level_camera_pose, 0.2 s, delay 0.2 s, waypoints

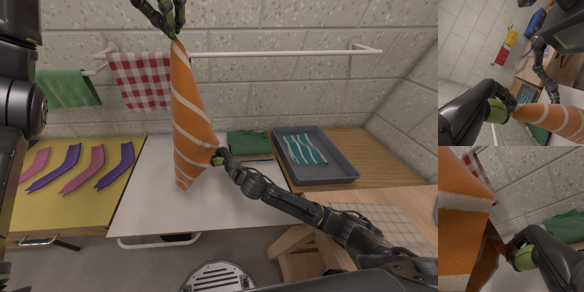R -53 449 379, -88 40 25, 20 -17 97, 0, tips 15 42 122, 21 57 125, 4 55 124, -13 53 122, -28 56 109. L -92 40 335, 29 93 23, -90 18 39, 0, tips 15 -48 121, 22 -55 125, 4 -57 124, -12 -52 121, -28 -54 109. Base. Head -8 45. Camera 588, 0 71 71, 100 0 0
R487612345412540525520483597000t500500500i500500500m500500500r500500500l500500500 L477510334529593523410518539000t500500500i500500500m500500500r500500500l500500500 B500500500 E500500

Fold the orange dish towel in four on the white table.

Rt502513494i500490497m500497499r500499500l500499500 L477510334530593523410519539000t502491496i499508496m500503498l500499500 E499500
